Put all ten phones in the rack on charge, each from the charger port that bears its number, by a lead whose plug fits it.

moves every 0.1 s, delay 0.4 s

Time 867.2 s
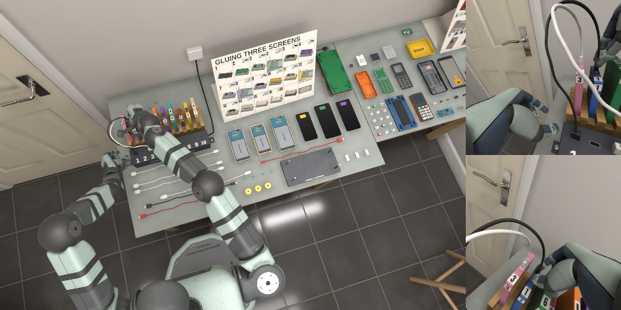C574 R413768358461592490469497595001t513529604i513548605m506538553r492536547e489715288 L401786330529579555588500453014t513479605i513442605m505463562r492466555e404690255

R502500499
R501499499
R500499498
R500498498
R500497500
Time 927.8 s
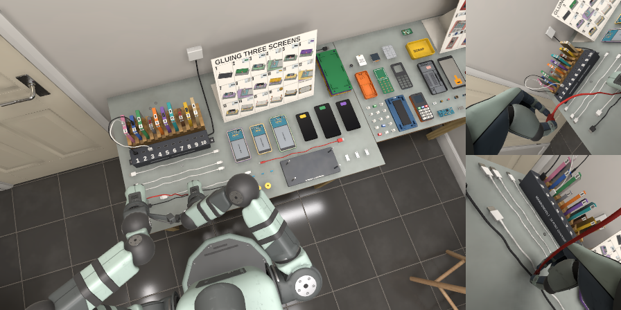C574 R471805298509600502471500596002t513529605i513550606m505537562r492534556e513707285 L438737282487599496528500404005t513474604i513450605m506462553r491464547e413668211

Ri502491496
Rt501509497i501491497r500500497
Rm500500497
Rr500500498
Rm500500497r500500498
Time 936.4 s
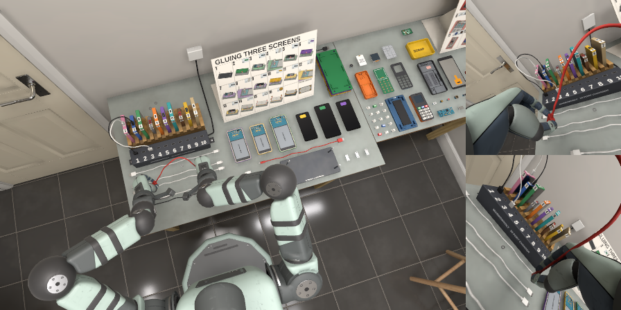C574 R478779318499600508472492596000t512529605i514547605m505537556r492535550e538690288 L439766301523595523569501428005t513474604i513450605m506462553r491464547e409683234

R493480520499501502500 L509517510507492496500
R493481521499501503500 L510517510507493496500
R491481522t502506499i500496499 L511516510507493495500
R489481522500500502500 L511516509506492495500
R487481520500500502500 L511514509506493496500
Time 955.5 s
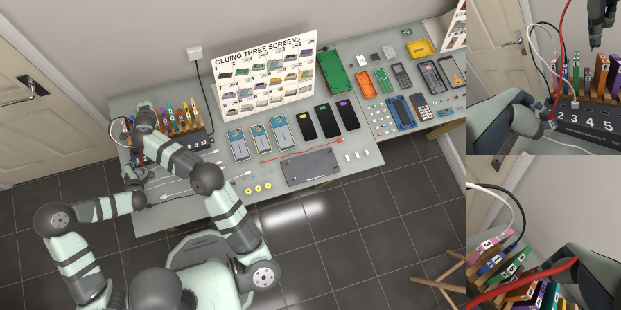C574 R430762358498600504471496596000t506538604i515535603m505538555r492535550e493697291 L420784319529582550586501448005t514474605i514450606m506462553r491464547e394695261

R520499481498500501500 L502484491493508505500
R520500481e522495503 L503484491494508505500
R520503480 L504484492494508506500
R520506480499500499500 L505484492494508506500
R520508480 L505482493495507507500
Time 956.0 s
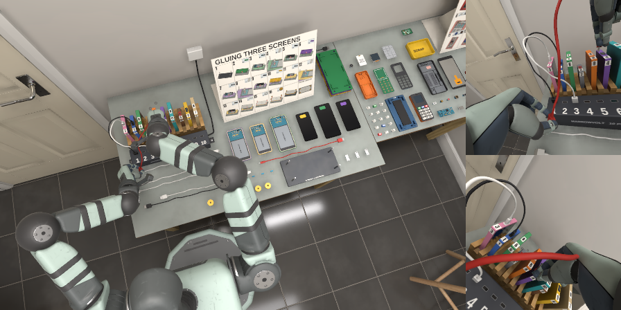C574 R441760349495600500471499596000t506538604i515535603m505538555r492535550e508689292 L421778314528589535577501436005t514474605i514450606m506462553r491464547e390688253

R519510480500500499500 L505482492495507507500
R518512479500500499500 L505481492495508507500
R518512480500500498500 L505480493494508506500
R517514480 L505480493494508506500
R516515481 L505481492495507507500
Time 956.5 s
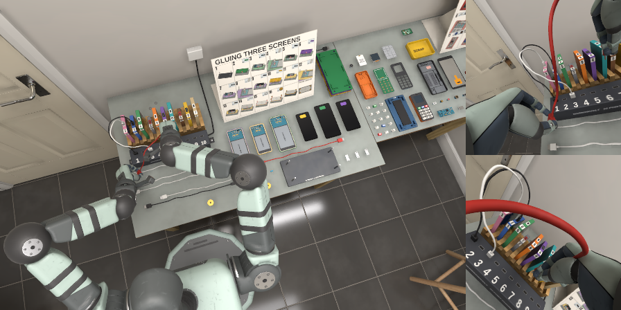C574 R450763340496600499471500596000t506538604i515535603m505538555r492535550e517687293 L422770310523594524568501427005t514474605i514450606m506462553r491464547e391683249

R515518481500500499500 L505481492495507507500
R514518482501500498500 L505482493495507507500
R511518482 L504483493495508507500e503494494
R509518482 L504483493495508506500
R507519482500500499500 L504484493496506505500
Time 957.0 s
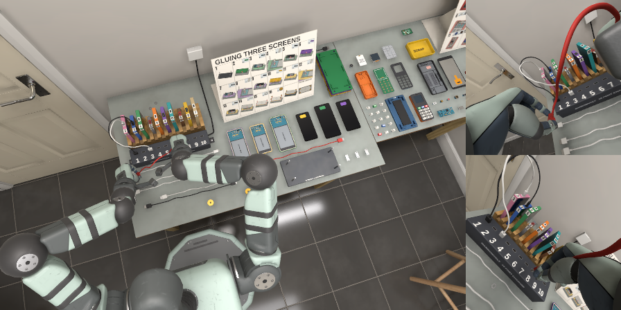C574 R459771329498600499471500596000t506538604i515535603m505538555r492535550e524687293 L425760306513599511556502417005t514474605i514450606m506462553r491464547e394674242

R506520482500500498500 L506484493498506505500
R506520483 L506484494498506505500
R506520484501500499500e489512507 L505484494498505505500
R506521484501500499500 L505484495498505505500
R504523484500500498500 L506485495498505505500
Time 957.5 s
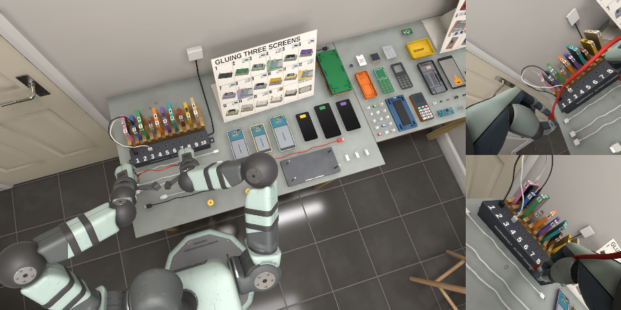C574 R465781320500600500471500596000t506538604i515535603m505538555r492535550e521689295 L426751302503600501545500411005t514474605i514450606m506462553r491464547e397670237

R504524486 L506486495498505504500
R504524487501500499500 L505486495498506504500
R504523488501500499500 L505487496499505504500
R504522489 L505488496499504504500
R503517492 L504491497499503503500
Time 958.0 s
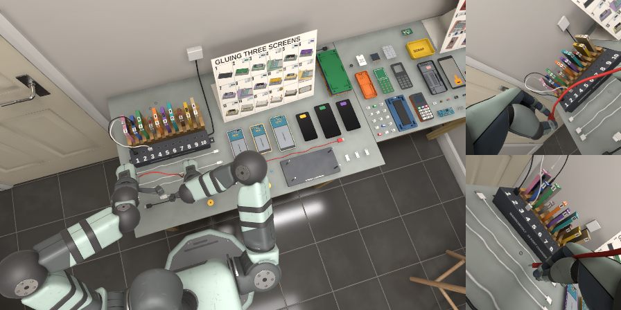C574 R467792313503600501471500596000t506538604i515535603m505538555r492535550e514695297 L429743300494600498537500407005t514474605i514450606m506462553r491464547e400666233

R503513494500500499500 L503493498499503502500
R501506496
hold
L500499498
hold
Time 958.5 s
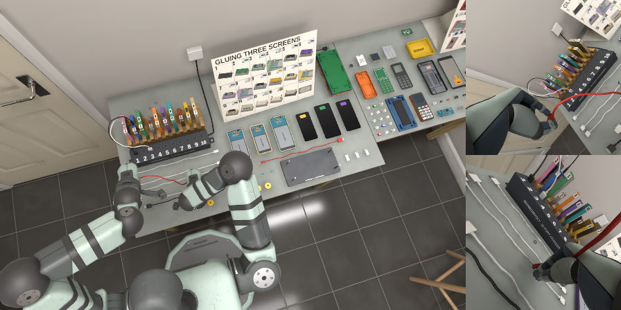C574 R469803308504600501471500596000t506538604i515535603m505538555r492535550e508701299 L431738298488599497530500405005t514474605i514450606m506462553r491464547e403664231

hold
hold
R500499500
R499499500
hold
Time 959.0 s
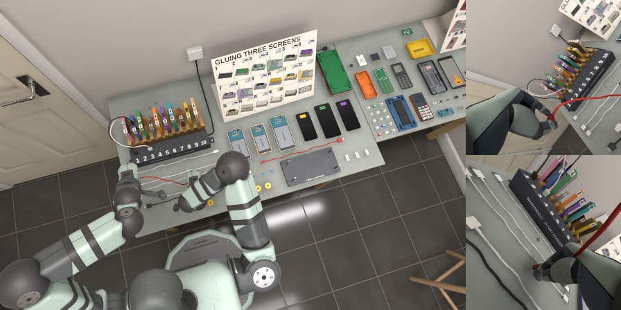C574 R469804307505600501471500596000t506538604i515535603m505538555r492535550e506702299 L431737298487599496528500404005t514474605i514450606m506462553r491464547e403664230

hold
hold
hold
L500500499500500501500
hold
L501499499
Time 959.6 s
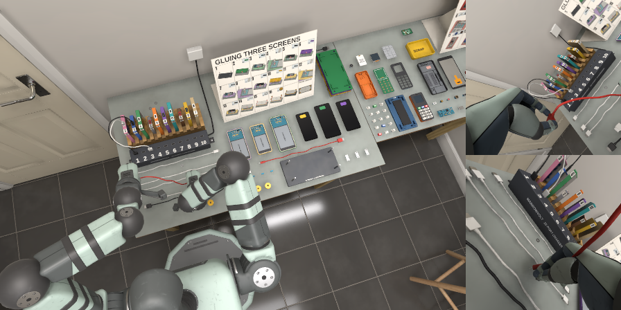C574 R469804307505600501471500596000t506538604i515535603m505538555r492535550e506702299 L431737298487599496528500404005t514474605i514450606m506462553r491464547e403664230

hold
Lt500491497
hold
hold
hold
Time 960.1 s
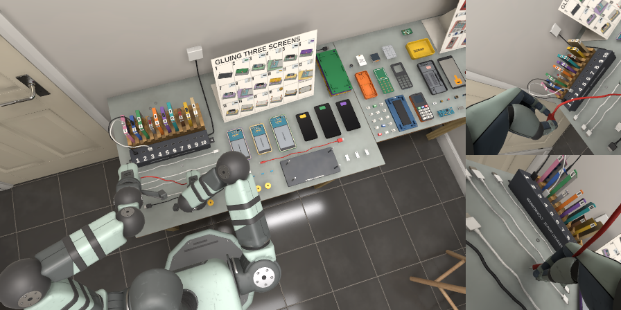C574 R469804307505600501471500596000t506538604i515535603m505538555r492535550e506702299 L431737298486599496528500404005t514474605i514450606m506462553r491464547e403664231

hold
hold
hold
hold
hold
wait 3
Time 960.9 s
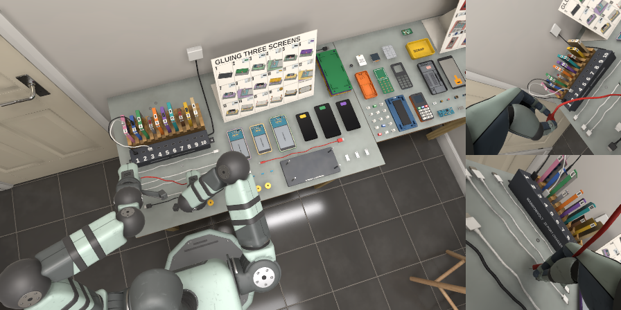C574 R469804307505600501471500596000t506538604i515535603m505538555r492535550e506702299 L431737298486599496528500404005t513474604i514450606m506462553r491464547e403664231

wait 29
Lt502491498
hold
hold
hold
hold
hold
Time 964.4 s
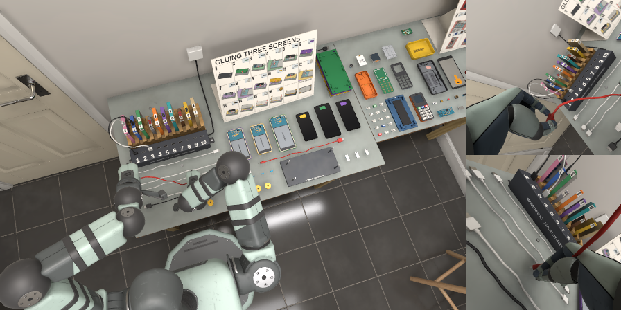C574 R469804307505600501471500596000t506538604i515535603m505538555r492535550e506702299 L431737298486599496528500404005t513474604i514450606m506462553r491464547e403664231

hold
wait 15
R502498500t507506499i500499500m500499502 Le499506498
R503496500t507505499i500501500m500499503r500499502
R505495501t506500500i499505502m500500504r500499504
R506495502t506501500i499505502m500498505r500499504
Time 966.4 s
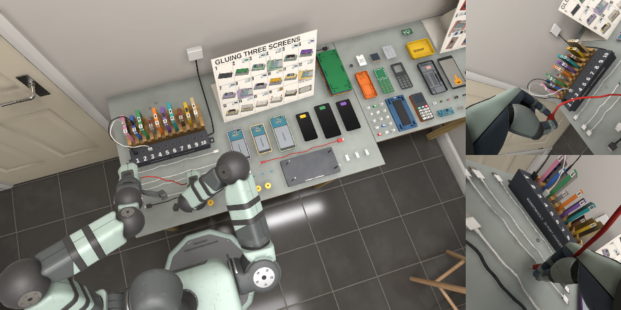C574 R469804307505600501471500596000t506538604i515535603m505538555r492535550e506702299 L431737298486599496528500404005t514474605i514450606m506462553r491464547e403664231

R507499502500500501500t507497501i499508503m500499505r500500503 Lt500491497
R507499503500500502500t507498501i499507502m500499504
R507500503t506495500i498511502m500500503r500500501
R507500503500501502500t505498501i498508502m500501503
R506500502500500502500t505495501i497512502
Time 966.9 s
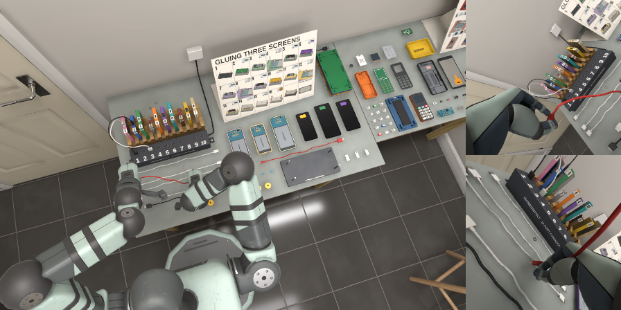C574 R471803308505600501471500596000t507539604i515538604m505536559r492534554e509701299 L431737298486599496528500404005t514474605i514450606m506462553r491464547e403665230

R507499502500500502500t505498501i498510502
R507499502t505495501i497513501
R507499503499500502500t505493501i498516499
R504500501t503491500i497521498m500500499
Rt501489500i498521495
